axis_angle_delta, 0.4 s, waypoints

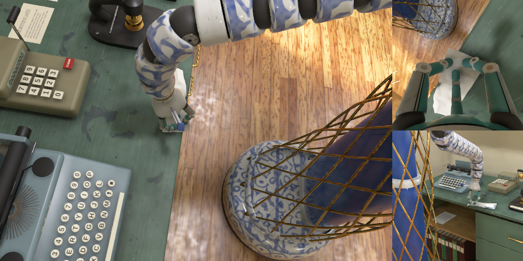R 570 24 798, -31 -1 -95, 95 1 -31, 21, tips 0 -19 147, 16 10 146, -17 5 147. Camera 575 457 1664, -6 -43 -90, -99 -11 12

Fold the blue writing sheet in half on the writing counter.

position: 0.0 0.0 0.0; rotation: 0.70 0.61 0.36 0.3; gripper: 2.7; thumb: 0.0 -0.1 -0.1; index: 0.1 0.0 0.0; middle: -0.1 1.5 -0.1
